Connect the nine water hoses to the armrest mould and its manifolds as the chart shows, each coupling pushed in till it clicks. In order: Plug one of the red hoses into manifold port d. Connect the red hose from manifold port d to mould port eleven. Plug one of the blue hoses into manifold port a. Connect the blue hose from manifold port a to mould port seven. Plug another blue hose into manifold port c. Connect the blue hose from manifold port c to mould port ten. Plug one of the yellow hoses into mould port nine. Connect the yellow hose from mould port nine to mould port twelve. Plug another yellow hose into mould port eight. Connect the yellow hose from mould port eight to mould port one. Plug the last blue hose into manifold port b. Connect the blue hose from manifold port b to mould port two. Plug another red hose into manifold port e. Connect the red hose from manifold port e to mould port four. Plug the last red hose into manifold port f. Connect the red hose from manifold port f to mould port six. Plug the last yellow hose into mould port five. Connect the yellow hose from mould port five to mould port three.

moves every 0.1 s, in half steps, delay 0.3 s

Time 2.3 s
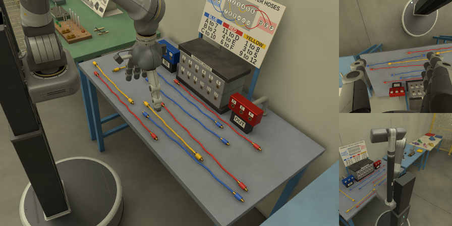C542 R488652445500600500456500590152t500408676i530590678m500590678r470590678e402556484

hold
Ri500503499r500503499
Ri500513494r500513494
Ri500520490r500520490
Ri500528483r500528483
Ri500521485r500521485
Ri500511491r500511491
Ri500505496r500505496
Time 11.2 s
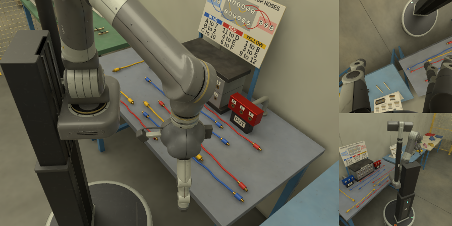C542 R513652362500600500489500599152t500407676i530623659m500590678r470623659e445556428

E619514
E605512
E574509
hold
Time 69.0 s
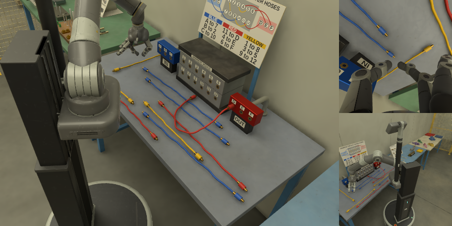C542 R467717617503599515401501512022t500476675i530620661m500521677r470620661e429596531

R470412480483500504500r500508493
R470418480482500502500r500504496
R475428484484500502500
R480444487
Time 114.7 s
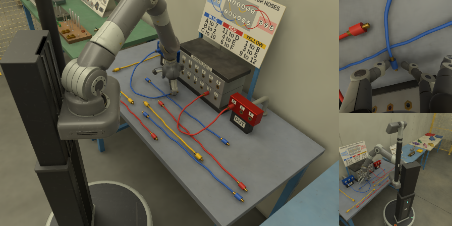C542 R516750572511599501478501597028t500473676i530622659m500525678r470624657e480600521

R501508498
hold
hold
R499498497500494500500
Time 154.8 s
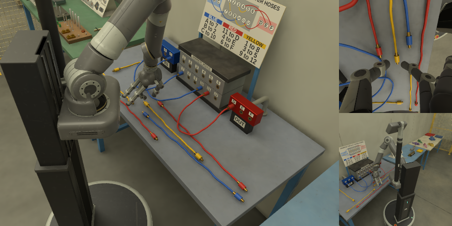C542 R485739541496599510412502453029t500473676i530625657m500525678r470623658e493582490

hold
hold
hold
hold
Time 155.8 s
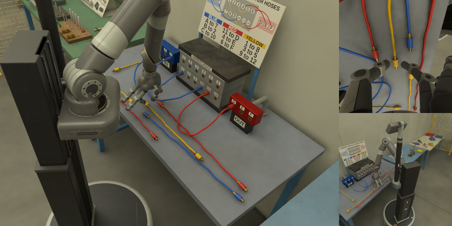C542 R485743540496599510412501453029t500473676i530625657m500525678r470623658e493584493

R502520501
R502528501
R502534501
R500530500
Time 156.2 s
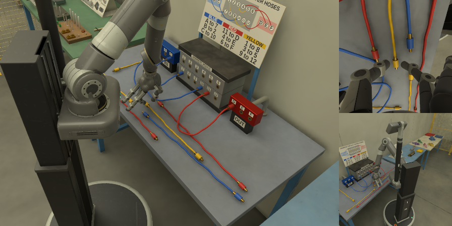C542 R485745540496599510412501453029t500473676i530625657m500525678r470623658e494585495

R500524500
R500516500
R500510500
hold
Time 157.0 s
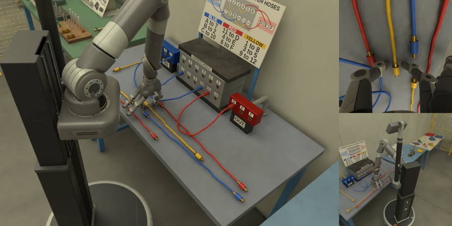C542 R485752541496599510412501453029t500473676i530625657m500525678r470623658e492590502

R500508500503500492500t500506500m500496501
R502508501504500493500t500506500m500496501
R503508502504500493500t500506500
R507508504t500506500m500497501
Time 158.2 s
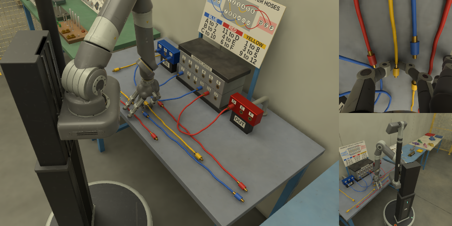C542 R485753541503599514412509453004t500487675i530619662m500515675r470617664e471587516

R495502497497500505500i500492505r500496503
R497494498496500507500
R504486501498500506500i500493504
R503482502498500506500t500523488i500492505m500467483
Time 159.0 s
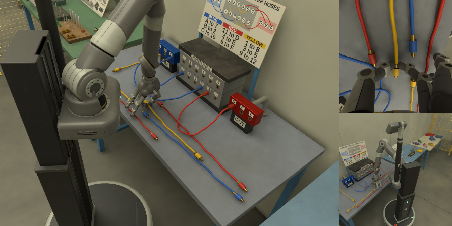C542 R485749541498599511412503452004t500487675i530601674m500514676r470608671e491587501

R485408541499522502500t500515493i500498500m500478491r500501499
R485412557496528502500t500518491i500499500m500474488
R483418566495532504500t500521490i500499500m500471486
R483424566497534505500t500523488m500467483
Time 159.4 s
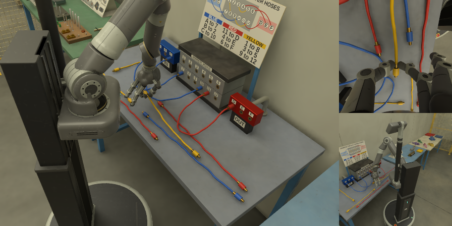C542 R484732546497599510408502461005t500487675i530596676m500515676r470606672e492580488

R486432565498536503500t500526486i500499500m500464480r500505497
R492444559499536504500
R497460553501536506500
R504476545502536504500
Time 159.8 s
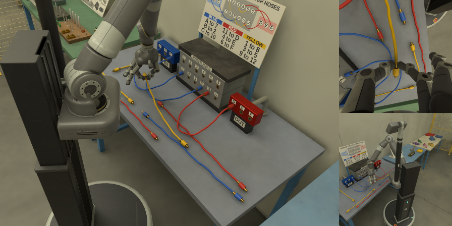C542 R480715560497600508401499486004t500487675i530595676m500514676r470603673e486575486

R513490539502538504500
R524500532504536505500
R539510525507536504500
R554522516508536503500
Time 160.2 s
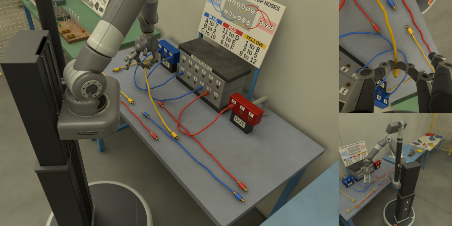C542 R481709570497599510401495514004t500487675i530594676m500514676r470608671e484575490

R568532506508536503500
R578540491505536503500
R584542478503536502500
R584542466502536504500
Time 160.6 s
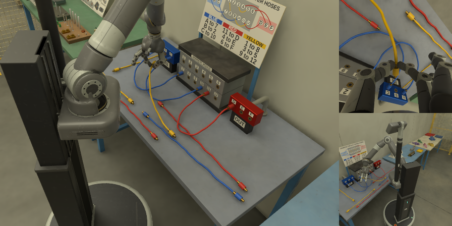C542 R492714575497599515409491541004t500487675i530594676m500514676r470608670e488579491

R581542460502536504500
R584546459501536503500
R586548463501534503500
R580548476501528503500
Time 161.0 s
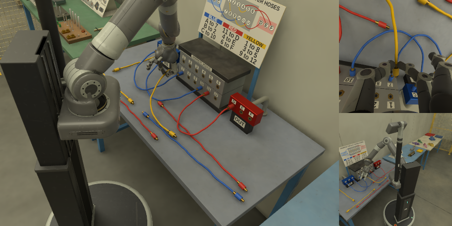C542 R511723568499598517424488564004t500487675i530594676m500514676r470608670e496584490

R566542498500518500500
R549532513500508500500
R530518517
R517510511t500524487m500466481
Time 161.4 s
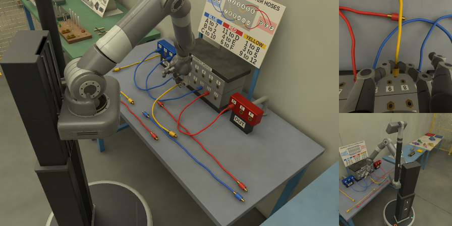C542 R528734563500598517440486579004t500487675i530594676m500514676r470608670e504592490

Rt500522489i500499501m500470484
Rt500517493i500497502m500477490r500498501
Rt500512495i500496502m500485494
Ri500499500r500499500
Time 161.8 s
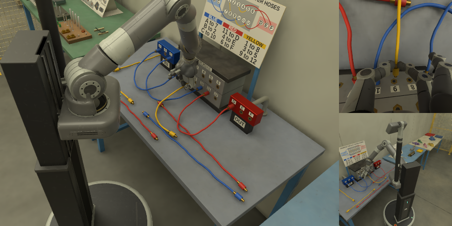C542 R532737566500598517440486579004t500487675i530594676m500514676r470608670e507597491

Ri500501499r500498501
Rr500497502
R502498501i500502499r500496502
R506498502501502498500
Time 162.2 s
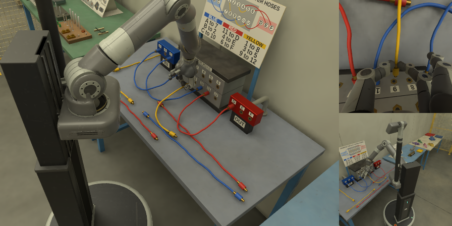C542 R532737566500598518440486579005t500487676i530592677m500514676r470605672e506596491

R509500504501504498500
R509500504500504500500i500501500r500498501
R510498507
R510498507500502500500
R509500504500504500500
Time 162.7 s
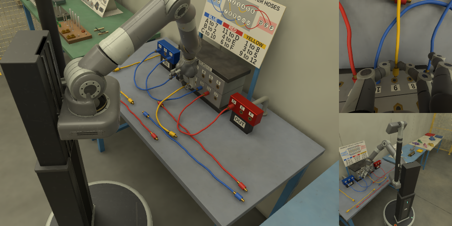C542 R534737567501598518442486580005t500487676i530593677m500514676r470601674e506597492

R509500504
R508498505501500498500
R507498507502498497500
R507498507503496495500
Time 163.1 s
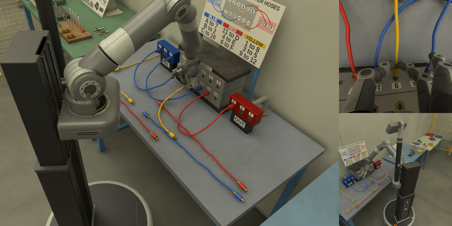C542 R536737568501598518444486581005t500487676i530594676m500514676r470599675e507598492

R507498507504496493500
R509498508505494492500t500514494m500482493r500499500
R511498509505494492500t500517492m500478490
R515498510506496494500t500519491m500474488r500498500
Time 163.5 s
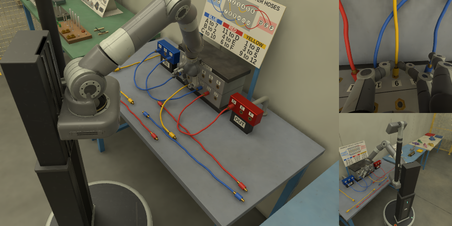C542 R537736569503598519442486580005t500487676i530594677m500514676r470599675e507598493

R513498509t500522489m500470485r500497501
R516496513502498497500t500525487m500467482r500497501
R518496516t500527485m500463479
R521496519
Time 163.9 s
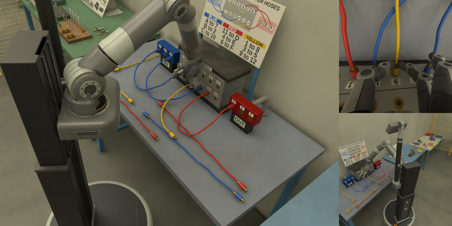C542 R539737570507597522439486578004t500487675i530594677m500514676r470597675e506598492

R524496518
R522498517t500524488i500501499m500468483
R526498519t500521490i500503499m500472486r500502499
R502502501500500500500t500522489i500504498m500471485r500503499
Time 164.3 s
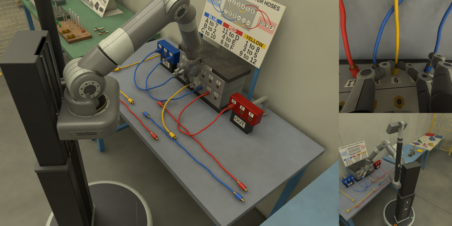C542 R540736571507597522439487578003t500487675i530594677m500514676r470595676e507598493

R501500503501500498500
Rt500521490i500502499m500472486r500503499
Rt500520490i500503499m500474487r500502499
R505500503t500517492i500503498m500478490r500503498
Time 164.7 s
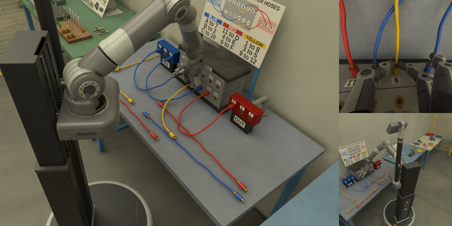C542 R540736570506597522439487578004t500487675i530597675m500514676r470597675e507598493

Rt500513494i500504498m500483493r500505497
R503498502503500499500t500512495i500506497m500485494r500506497
R500498500t500513494i500506497m500483493r500506497
R498498499501498498500
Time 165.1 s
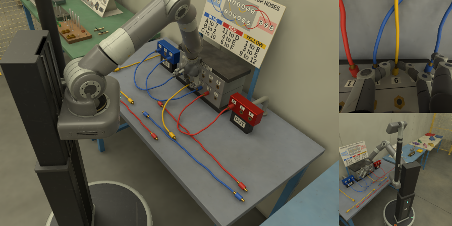C542 R539736570507597522439487578004t500487675i530600674m500514676r470600674e507598493

R497498498m500484493
Rt500509496i500503498m500490496r500502498
Rt500505498i500504497m500496498r500504497
Ri500506496m500496499r500507496
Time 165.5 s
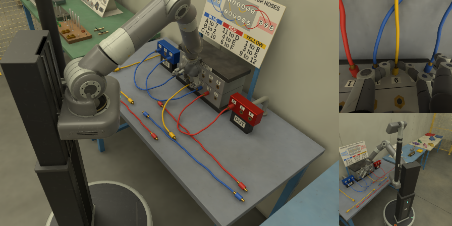C542 R539736570507597523438486577004t500486676i530606671m500514677r470606670e506597493

Ri500506496r500506496
Rt500498499i500507495m500500499r500506496
R497498498t500488500i500510493m500510500r500509493
R497496498t500481500i500511492m500515501r500511492
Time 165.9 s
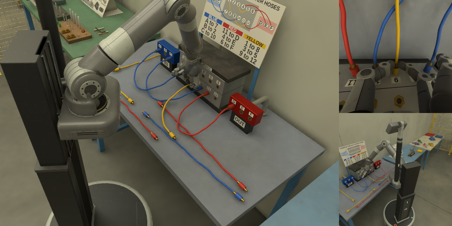C542 R539736570507597523438486577006t500486676i530611667m500515677r470612667e506597493

R499494497m500514502
R496486495m500508501
R489474491500504500500
R478452479500514500500
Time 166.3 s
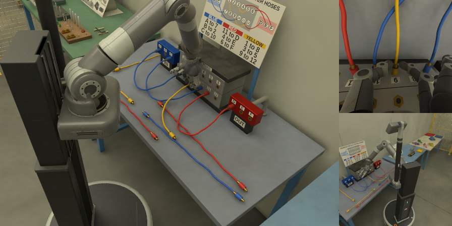C542 R539736570507597523438486577028t500474676i530623658m500526678r470623659e506596492

R470438466497524501500
R471440453496532499500i500502498
R474450445496536499500
R479462441494536501500
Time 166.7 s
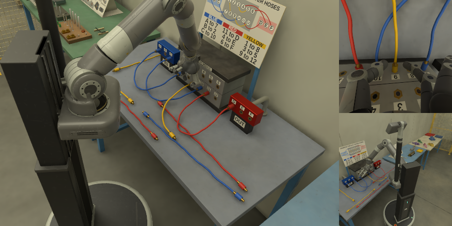C542 R535728566509597522444486582040t500467676i530623658m500531678r470623658e499587489

R482470440494536501500
R482478443496536502500
R482484443496536502500
R482490443494534501500
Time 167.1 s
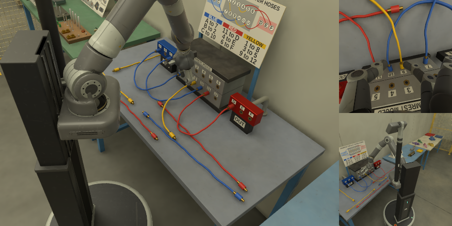C542 R530718554514598516468489594040t500467676i530623659m500531678r470623658e486575486

R482496443493534503500
R482500443495536504500
R484500444496536502500
R483498446496534502500
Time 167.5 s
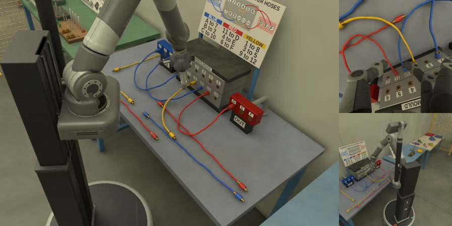C542 R526715541517598510494491599040t500467676i530623659m500531678r470623658e478569484

R483500446496536502500
R484500444496536502500
R484502444495534504500
R484506444497534505500
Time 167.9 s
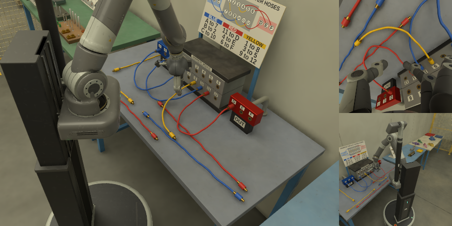C542 R522714529516599503522494597040t500467676i530623659m500531678r470623658e473566482

R484516444498536503500
R484524444498536503500
R484532447498534503500
R486542448497536505500
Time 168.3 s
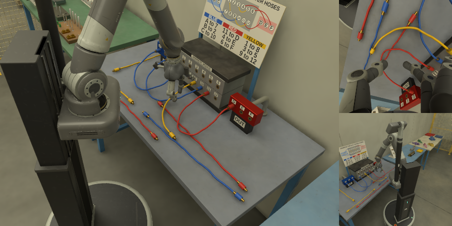C542 R519716516514599497548496588040t500467676i530623659m500531678r470623658e470564481

R485552450498536503500
R486560452498534503500
R486564455499530504500
R491566466501522503500
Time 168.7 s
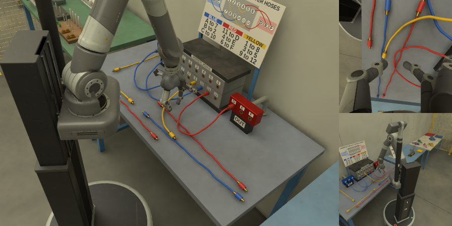C542 R515724505509599492570499571040t500467676i530623659m500531678r470623658e474567484

R496560481500512500500
R497542493
R498524499500502500500
hold
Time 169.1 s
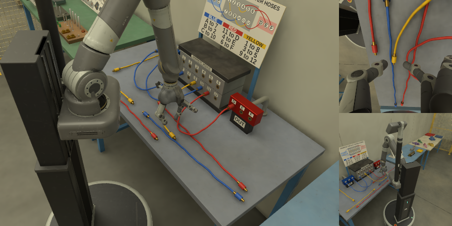C542 R513738496505599490583501556040t500467676i530623659m500531678r470623658e484576491

hold
hold
R498502499
R501510498
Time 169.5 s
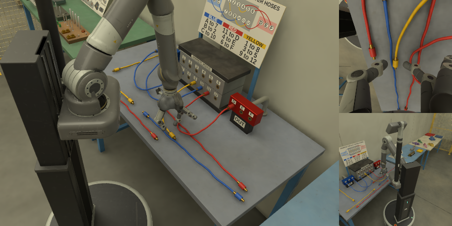C542 R513743496505599490584502555040t500467676i530623659m500531678r470623658e486578493

R501518498500498500500
R502528497
R502534497501498498500
R501532498
